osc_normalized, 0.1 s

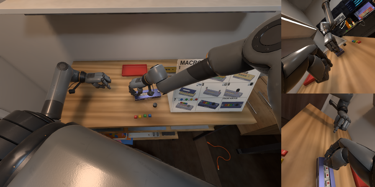R 449 189 44, 0 0 -100, -4 100 0, 7, tips 17 36 124, 25 60 124, 6 59 124, -13 42 57. L 420 359 66, 25 -47 -85, -40 75 -53, 0, tips 23 -44 81, 23 -47 124, 6 -44 75, -13 -41 67. Head 22 56. Camera 116 27 594, 52 21 -83, 37 -93 0

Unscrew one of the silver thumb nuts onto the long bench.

[-0.003, -0.001, -0.014, 0.000, 0.000, 0.000, 1.00, 0.000, 0.000, 0.000, 0.000, 0.000, 0.000, 0.000, 0.000, 0.000, 0.000, 0.000, 0.000, 0.000, 0.000, 0.000, 0.000, 0.000, 0.000, 1.00, 0.000, 0.000, 0.000, 0.000, 0.000, 0.000, 0.000, 0.000, 0.000, 0.000, 0.000, 0.000, 0.000, 0.000]
